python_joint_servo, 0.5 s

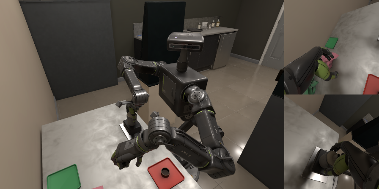R joints 112 -12 -102 83 -67 114 -1, 361 54 932, 0 0 -100, 3 -100 0, 65, tips 15 7 124, 24 87 126, 6 87 126, -10 40 66, -22 39 60. L joints 55 65 -18 99 84 -93 -6, 469 386 999, 0 0 -100, -89 47 0, 50, tips 16 -14 124, 24 -80 125, 6 -80 125, -10 -40 66, -22 -39 60. Torso joints 317. Base. Camera 542 741 1523, -29 -80 -53, -94 34 -1
right.servo_j([1.949, -0.213, -1.772, 1.452, -1.176, 1.996, -0.019])
right.gripper.move(0.065)
right.move_thumb(0.015, 0.007, 0.124)
right.move_index(0.024, 0.087, 0.126)
right.move_middle(0.006, 0.087, 0.126)
right.move_ring(-0.010, 0.040, 0.066)
right.move_little(-0.022, 0.039, 0.060)
left.servo_j([0.954, 1.140, -0.312, 1.723, 1.458, -1.628, -0.100])
left.gripper.move(0.050)
left.move_thumb(0.016, -0.014, 0.124)
left.move_index(0.024, -0.080, 0.125)
left.move_middle(0.006, -0.080, 0.125)
left.move_ring(-0.010, -0.040, 0.066)
left.move_little(-0.022, -0.039, 0.060)
torso.move(0.317)
base.move(0.000, 0.000, 0.000)

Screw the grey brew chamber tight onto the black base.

right.servo_j([1.993, -0.027, -1.714, 1.933, -1.667, 1.759, -0.760])
right.move_little(-0.021, 0.039, 0.060)
left.servo_j([0.955, 1.138, -0.314, 1.722, 1.457, -1.628, -0.100])
left.gripper.move(0.051)
left.move_middle(0.006, -0.079, 0.125)
left.move_little(-0.022, -0.040, 0.059)
